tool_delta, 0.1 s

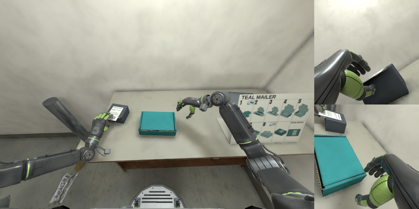R 156 493 405, -23 97 -5, -66 -12 75, 57, tips 15 11 124, 21 83 125, 4 83 126, -13 84 121, -26 82 111. L -294 549 403, 18 45 87, -10 89 -44, 33, tips 15 -23 125, 21 -70 125, 4 -71 125, -13 -72 122, -28 -74 110. Base. Head 0 46. Camera 1448, 0 72 69, 100 0 0

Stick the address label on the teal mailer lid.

R500500500500500500501t500500500i500500500m500500500r500500500l499503498 L500499503500500500501t500500500i500500500m500500500r500500500l500500500 B500500500 E501500
